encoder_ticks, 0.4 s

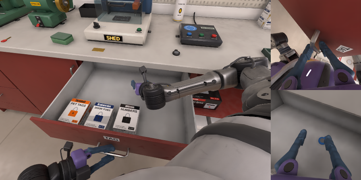R joints 41 62 -76 130 -5 -86 -73, 464 -322 76, 79 -32 -53, -45 -88 -14, 56. L joints 41 38 -87 120 -114 23 -91, 276 -53 38, -4 -90 -43, 40 -41 82, 20. Torso joints 155. Camera 105 -45 524, 56 -38 -74, -57 -82 0
2509,2750,1184,3526,1990,1074,1214,56,2511,2484,1060,3411,754,2310,1010,20,155

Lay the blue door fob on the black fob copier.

2505,2719,1170,3477,2003,1004,1178,56,2511,2484,1060,3411,755,2310,1009,20,155
